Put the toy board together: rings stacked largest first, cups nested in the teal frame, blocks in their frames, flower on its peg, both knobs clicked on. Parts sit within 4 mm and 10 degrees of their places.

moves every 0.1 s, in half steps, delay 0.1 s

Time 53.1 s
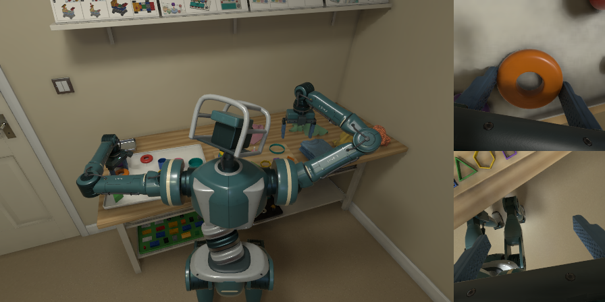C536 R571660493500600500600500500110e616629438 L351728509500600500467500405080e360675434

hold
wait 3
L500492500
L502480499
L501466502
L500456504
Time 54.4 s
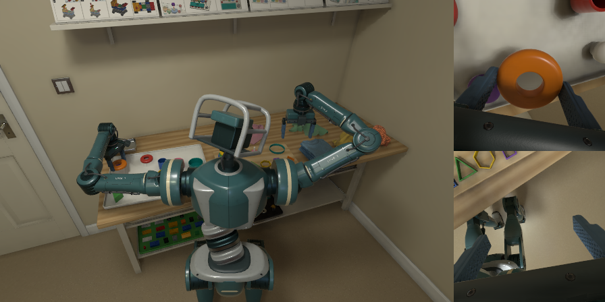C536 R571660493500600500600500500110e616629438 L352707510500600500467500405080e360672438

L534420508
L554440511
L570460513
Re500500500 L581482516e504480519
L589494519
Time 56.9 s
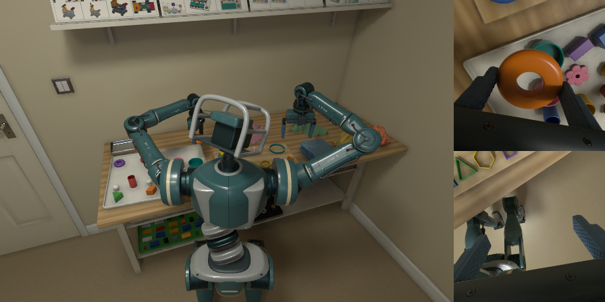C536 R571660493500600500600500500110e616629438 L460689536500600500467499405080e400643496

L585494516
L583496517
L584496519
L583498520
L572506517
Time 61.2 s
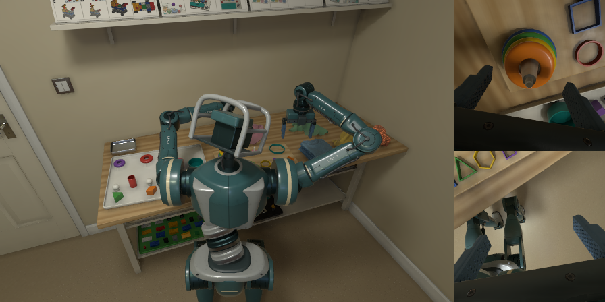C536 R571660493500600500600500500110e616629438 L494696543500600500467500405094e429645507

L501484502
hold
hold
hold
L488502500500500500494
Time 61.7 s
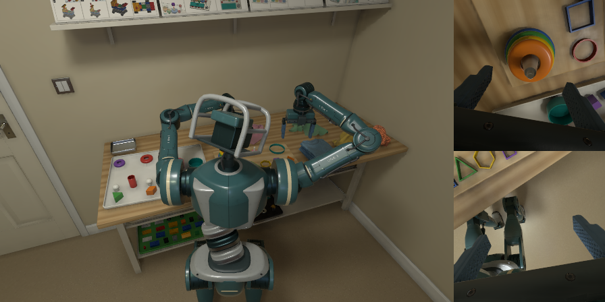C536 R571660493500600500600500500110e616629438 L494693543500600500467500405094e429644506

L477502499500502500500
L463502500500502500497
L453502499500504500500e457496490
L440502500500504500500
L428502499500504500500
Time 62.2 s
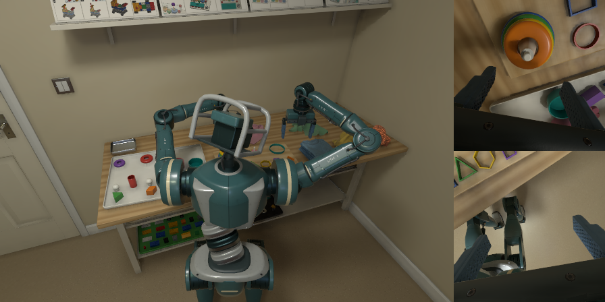C536 R572660493500600500600500500110e616629438 L484693543500600500465501406086e420644504

L418500501500506500500
L413500501500506500500
L413500501500506500500
L416502502498506501500
L417502503498506501500
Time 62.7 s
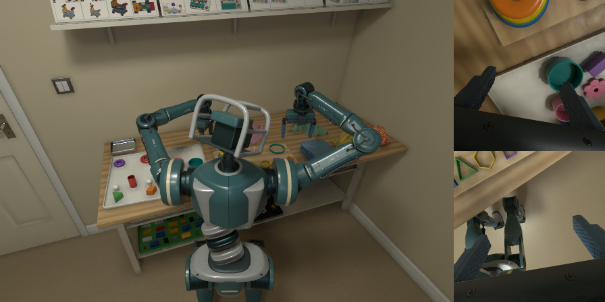C536 R571660493500600500600500500110e616629438 L461694543501600500460501408086e402647498

L414504503500506500500e446506469
L411504502501506502500
L412502499501506502500
L411504497498506501500
L409506498498508501500
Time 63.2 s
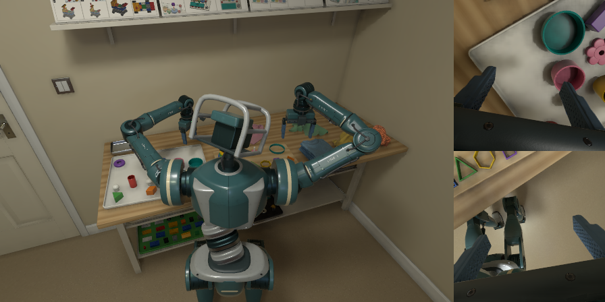C536 R571660493500600500600500500110e616629438 L438695543501600500455501411086e387650489

L410504500500508500500
L410502500500506500500
L412502499500506500500
L412504499500506500500e470508464
L412504499501506502500
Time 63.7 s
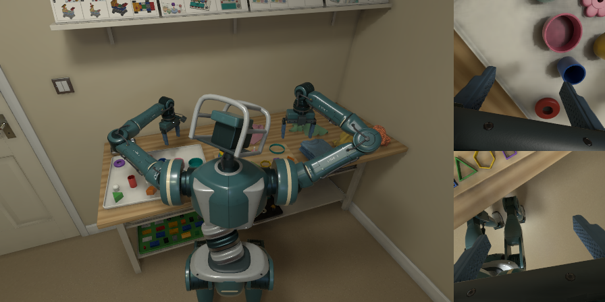C536 R571660493500600500600500500110e616629438 L414696543501600500449501414086e377655479

L412502499501506502500
L412504499498506501500
L413506501498506501500
L411510502500508500500
L415518500500508500500
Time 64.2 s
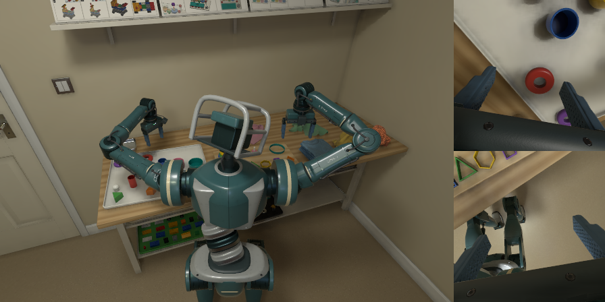C536 R571660493500600500600500500110e616630438 L391697542501600500443500418086e371658471

L427534500501506502500
L445546501
L465550499
L480548497e492510491
L493538499
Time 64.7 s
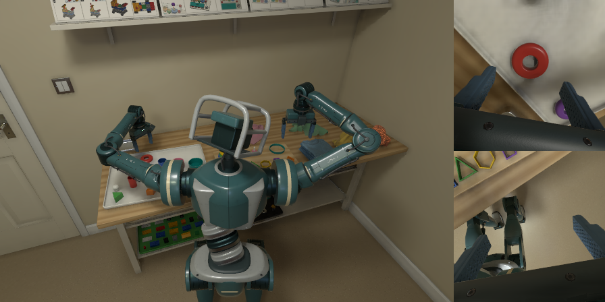C536 R571660493500600500600500500110e616629438 L378708542500600500441500419086e369663468

L500528500
L500516500
hold
hold
hold
L500508500
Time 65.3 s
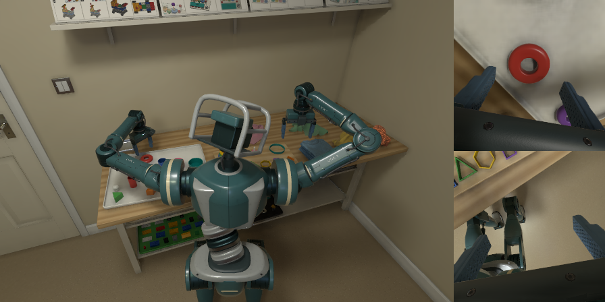C536 R571660493500600500600500500110e616629438 L377712542500600500441500419086e368663467

L500518500
L498530501
L498538501
L501542502
L501542502
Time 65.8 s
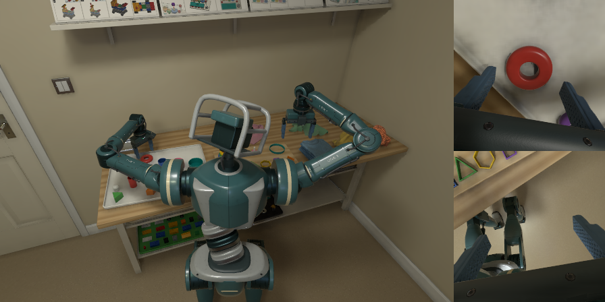C536 R571660493500600500600500500110e616629438 L377720542500600500441500419086e368666467

L501536502
L501528502
L500520500
L500514500
L500508500
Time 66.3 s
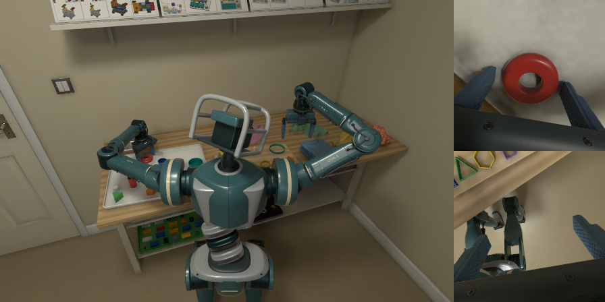C536 R571660493500600500600500500110e616629438 L377727542500600500441500419086e368668468

hold
hold
L500500500500500500494
hold
L500500500500500500494
hold
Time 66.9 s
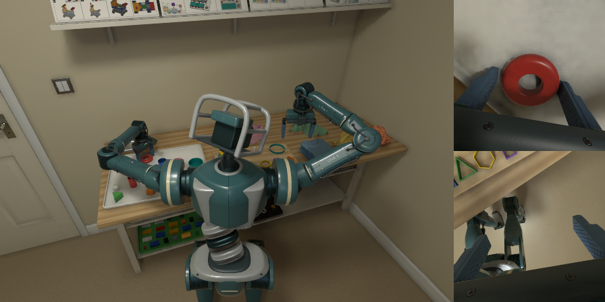C536 R571660493500600500600500500110e616629438 L377728542500600500441500419075e368668468

L500500500500500500494
hold
L500500500500500500494
hold
hold
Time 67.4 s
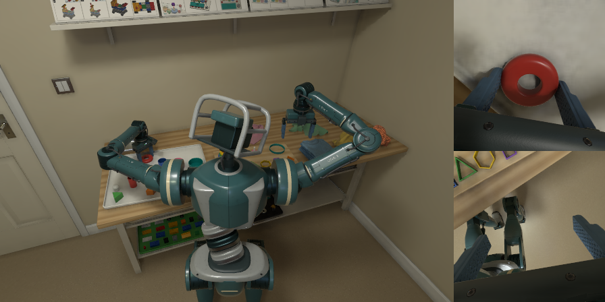C536 R571660493500600500600500500110e616629438 L377728542500600500441500419070e368668468

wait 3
L500490500
L500480500
L499466498
L497454499
L497436499
L500422500e505472504
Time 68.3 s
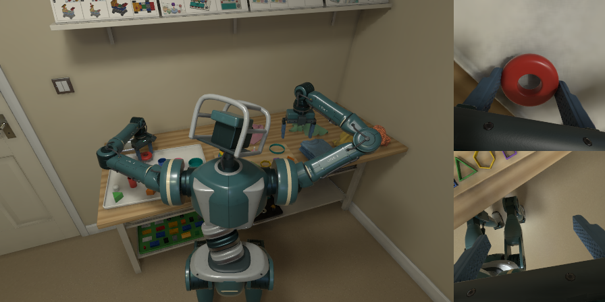C536 R571660493500600500600500500110e616629438 L377719542500600500441500419070e368666467

L503414498
L507412496
L524418498
L544424500
L565442502
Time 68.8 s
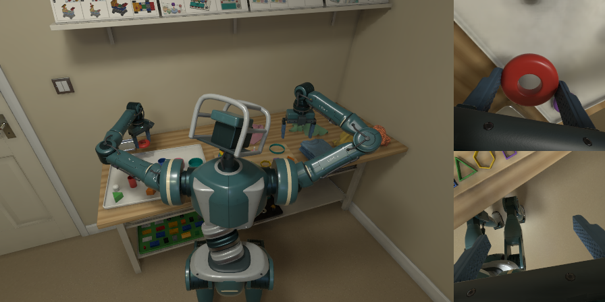C536 R571660493500600500600500500110e617629438 L380697542500600501441501419070e370658470

L580464503
L590484504e520480523
L594496504
L593500502
L591500502
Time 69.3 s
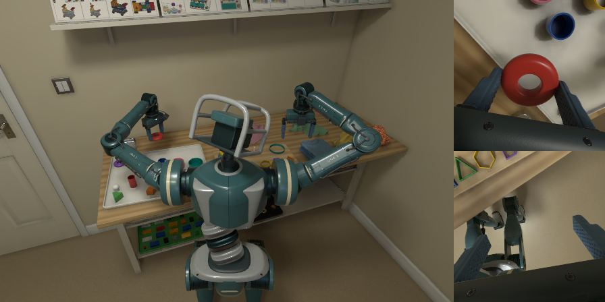C536 R571660493500600500600500500110e616629438 L403690543500600500441500419070e376654477

L592500501
L594498500
L593498498e535482533
L591498499
L590500500
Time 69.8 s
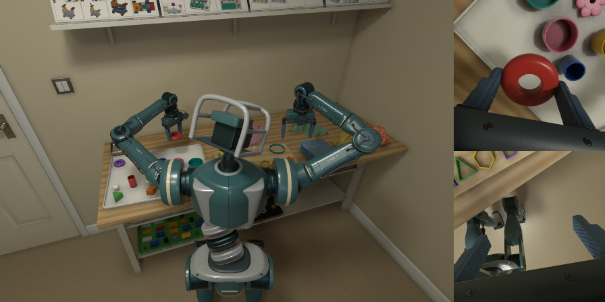C536 R571660493500600500600500500110e616629438 L430690543500600500441500419070e384650486

L591502499
L592502501
L595500501e555482536
L592498501
L591496502
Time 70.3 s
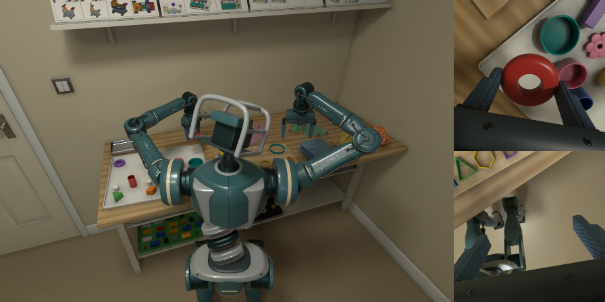C536 R571660493500600500600500500110e617629438 L453690543500600500441500419070e398646496

L594496500
L594496500
L591496499
L585498500e570490518
L576500501
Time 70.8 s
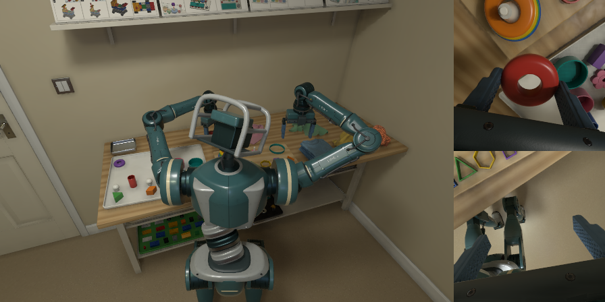C536 R571660493500600500600500500110e616629438 L477689544500600500441500419070e417643503

L566500499
L555504499
L543512499
L530524499
L516534500
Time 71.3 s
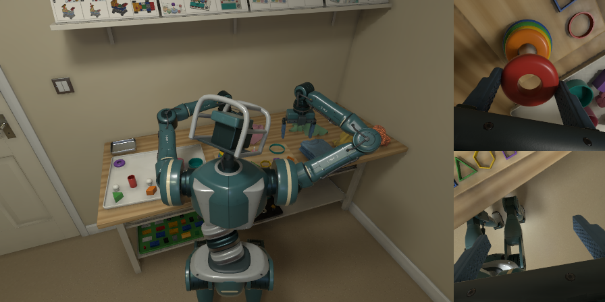C536 R571660493500600500600500500110e616629438 L492691544500600500441500419070e428644506

L506536499
L501530497
L499516498
hold
hold
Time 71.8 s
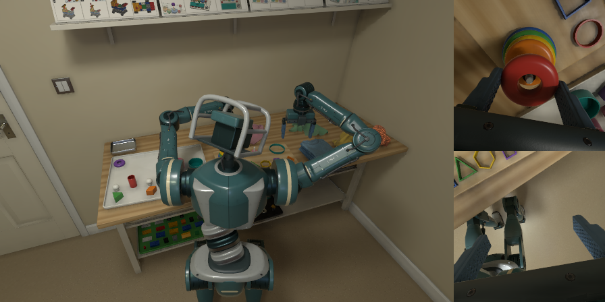C536 R571660493500600500600500500110e616629438 L494698543500600500441500419070e428647507

L500500500
L500502500
L500508500
L499514503
L498522501
L498528501
L500526500
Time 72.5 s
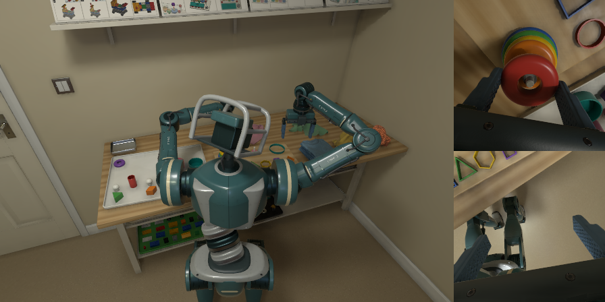C536 R571660493500600500600500500110e616629438 L494701543500600500441500419070e428649508

L502520499
L502514499
L500510500
L500510500
L501510502
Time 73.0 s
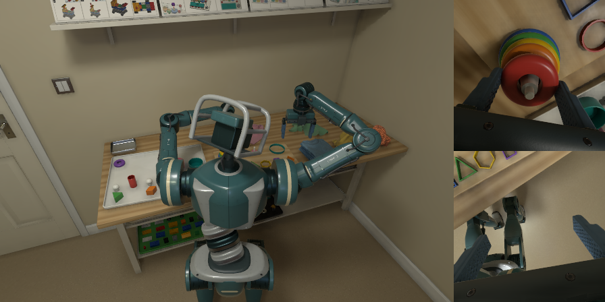C536 R571660493500600500600500500110e616629438 L494706543500600500441500419070e427651508

hold
hold
hold
L500500500500500500514
hold
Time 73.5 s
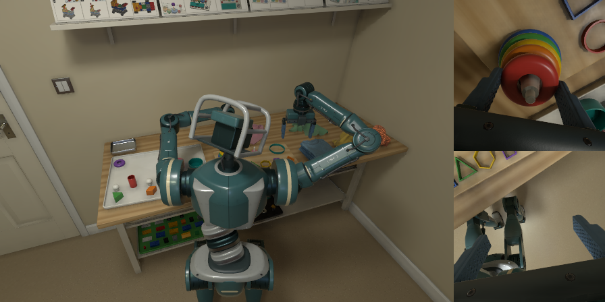C536 R571660493500600500600500500110e616629438 L494707544500600500441500419074e428651508

hold
hold
L499496498
L499490498
L500482500
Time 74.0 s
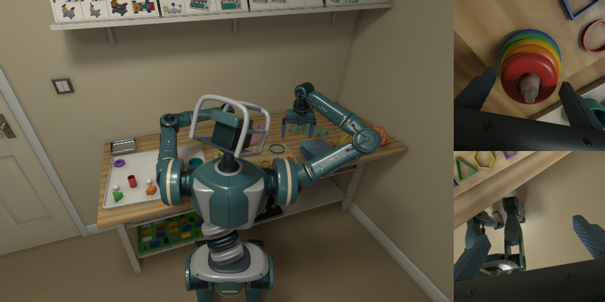C536 R571660493500600500600500500110e616629438 L494706543500600500441500419084e427651508

L499474503
L501466502e503478494
L502458499
L502456499
L499462498
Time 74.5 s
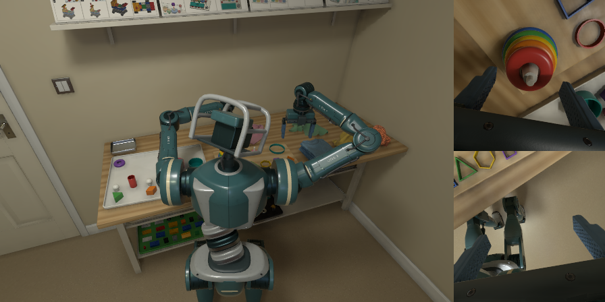C536 R571660493500600500600500500110e616629438 L494697544500600500441500419084e428646507

L497474499
L498488501
hold
hold
L488502500500500500494
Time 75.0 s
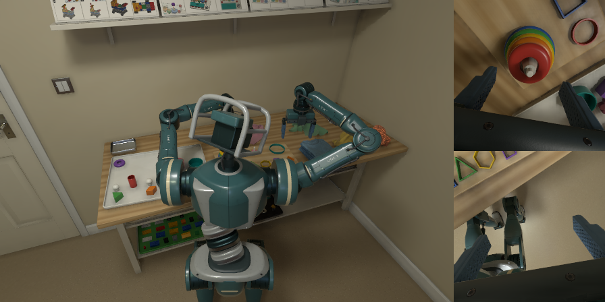C536 R571660493500600500600500500110e616629438 L494693544500600500441500419084e429645506

L475502500500498500500
L460502502500496500497
L449502499500496500500
L434502496500496500500
L423502493500496500500
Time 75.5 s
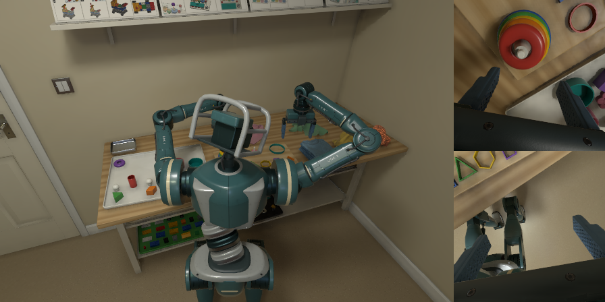C536 R572660493500600500600500500110e616629438 L482694543500600501444501417076e418645504

L415504493500494500500
L413504492500494500500
L410502491498494501500e430502466
L410500491498494501500
L411500493500494500500
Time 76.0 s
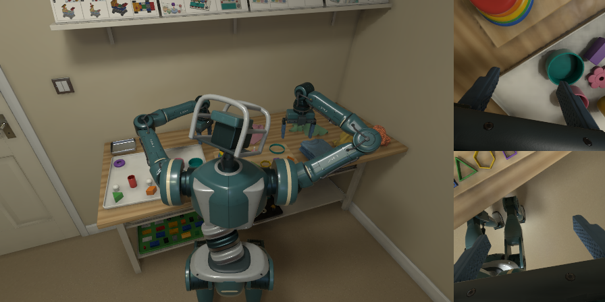C536 R571660493500600500600500500110e616629438 L456694540501600500449501414076e399647496

L407504495500494500500
L408504497498494501500
L413504496498494501500
L412502499500494500500
L409500498501494502500e456508458
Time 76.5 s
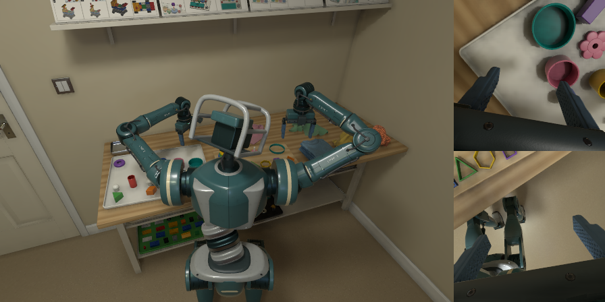C536 R571660493500600500600500500110e616629438 L435695539501600500453501412076e383651485

L407498498501494502500
L410500496500494500500
L407502495498494501500
L408502492498494501500
L411502493500494500500
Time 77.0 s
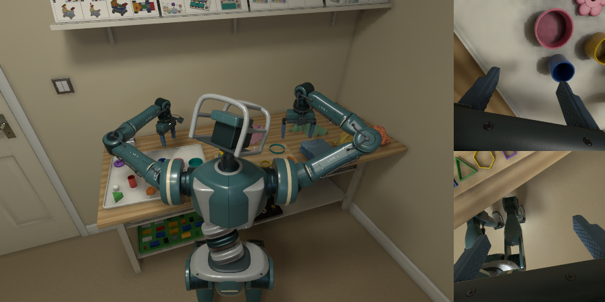C536 R571660493500600500600500500110e617629438 L410695538501600500458500409076e373655474

L410504496501494502500
L410506496501494502500
L410504496500494500500
L409502494500494500500e486506471
L408500492500494500500
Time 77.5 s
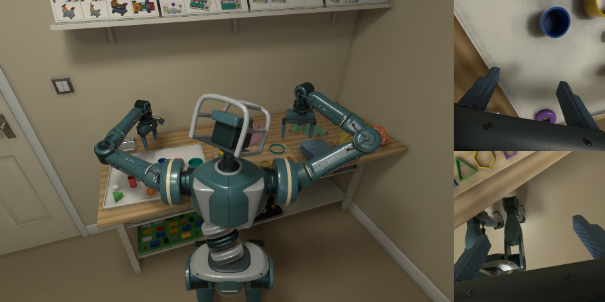C536 R571660493500600500600500500110e616629438 L386696536501600500463501407076e368659465

L407498493500494500500
L405500494499492503500
L405500494499492503500
L407498495500494500500
L407502493500492500500
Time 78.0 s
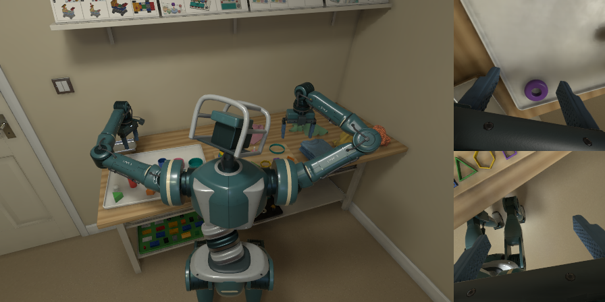C536 R571660493500600500600500500110e616629438 L361696534501600500469501405076e366661462

L409510494501492502500
L424528495501494502500
L438544496
L460554498
L479554500
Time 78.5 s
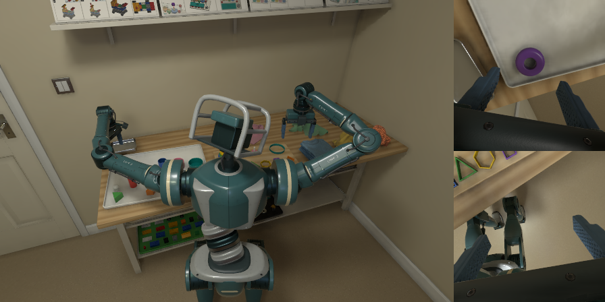C536 R571660493500600500600500500110e616629438 L342704532501600500473501404076e366663463

L492544502e498506497
L497532502
L499514503
L500506500
hold
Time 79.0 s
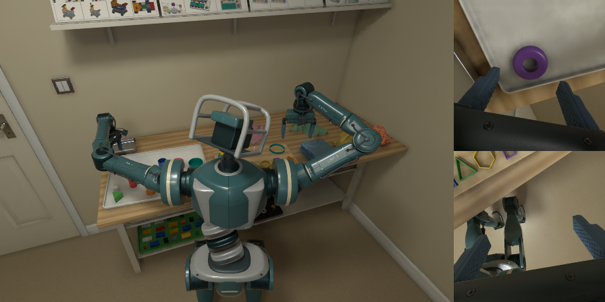C536 R571660493500600500600500500110e616629438 L341712533500600500473501404076e366665462

hold
L500508500
L502520499
L502534499
L501542497
L501546497
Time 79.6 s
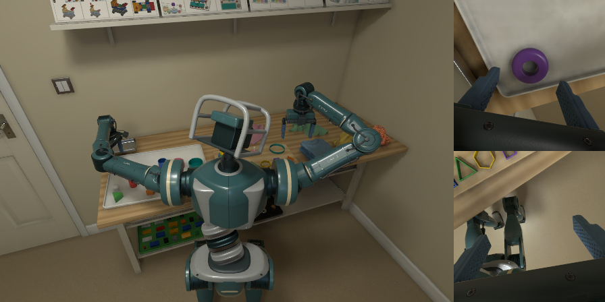C536 R571660493500600500600500500110e616629438 L341717533500600500473501404076e365666461

L498542497
L499534498
L499526498
L500520500
L501516502
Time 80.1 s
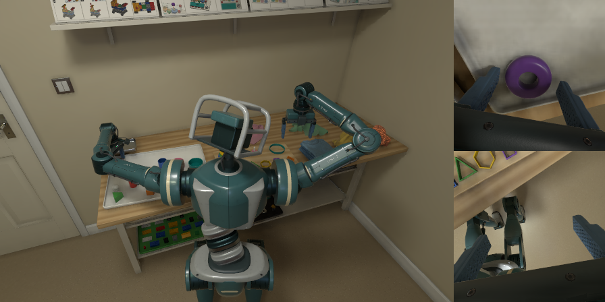C536 R571660493500600500600500500110e616629438 L341726532500600500473501404076e365669461

hold
hold
hold
L500500500500500500494
hold
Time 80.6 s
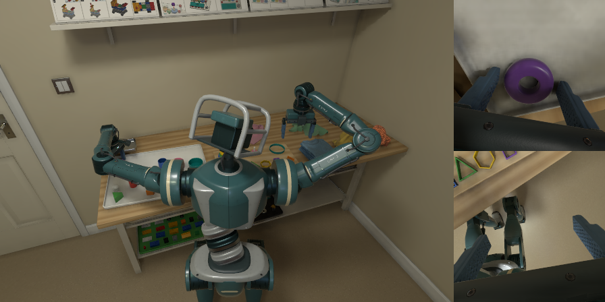C536 R571660493500600500600500500110e616629438 L341728532500600501473501404074e365669461

L500500500500500500494
L500500500500500500494
L500500500500500500494
L500500500500500500494
L500500500500500500494
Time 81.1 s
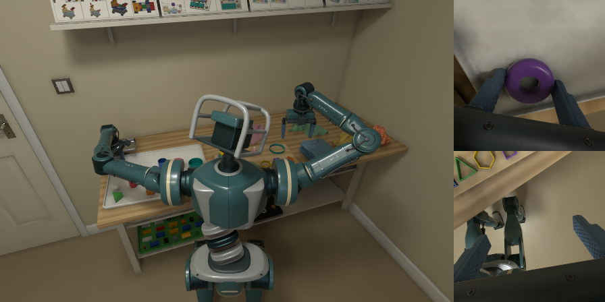C536 R571660493500600500600500500110e616629438 L341728532500600501473501404061e365669461

hold
L500500500500500500494
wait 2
L497490499
L497478499
L499466498
L499456498
L502442499
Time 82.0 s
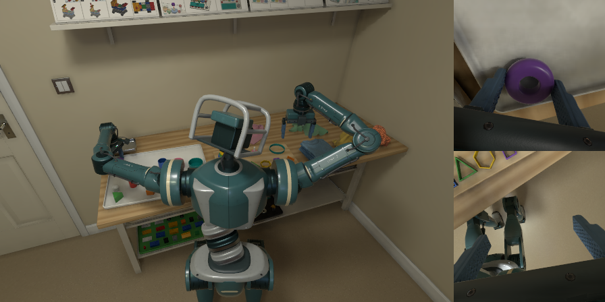C536 R571660493500600500600500500110e616629438 L341722532500600501473501404060e365668460

L507428501
L507420501
L507414501
L514416501e509466511
L530420504
